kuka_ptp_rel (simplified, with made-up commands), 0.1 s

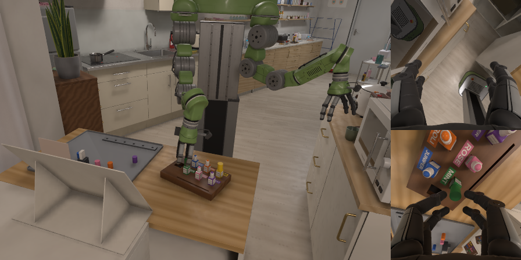R joints -10 21 22 68 113 144 123, 580 -148 101, 2 -16 -99, 99 12 0, 32, tips 18 -24 147, 18 24 147, -18 22 146, -18 -21 146. L joints 45 -16 84 60 69 -158 140, 391 510 253, 15 15 -98, 46 -89 -6, 126, tips 18 74 147, 18 -74 147, -18 -74 147, -18 74 147. Torso joints 805. Base. Camera 1491 -75 672, -90 -3 -43, -5 100 4

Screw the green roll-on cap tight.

R: PTP_REL {A1 0.48, A2 -1.46, A3 1.01, A4 1.06, A5 3.38, A6 -2.84, A7 -10.25}
R: GRIP(31.3)
